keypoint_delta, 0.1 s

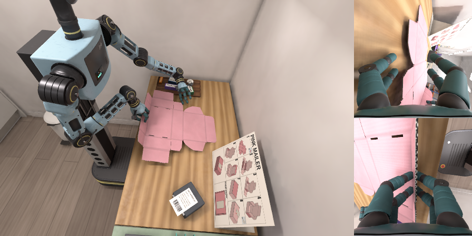R -148 847 639, 31 95 -1, -95 31 4, 0, tips 19 -4 130, 19 8 131, -19 8 131, -19 -4 131. L 125 897 858, 31 40 -86, 14 -92 -37, 65, tips 19 41 131, 19 -40 131, -19 -41 132, -19 40 131. Base. Camera 950, 5 79 61, 100 -6 0

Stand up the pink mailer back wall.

R504466503509497497501500498t500521488i500470479m500468480r500529480 L499500498500507502501498499i500500500m500500500r500500500 B500500500
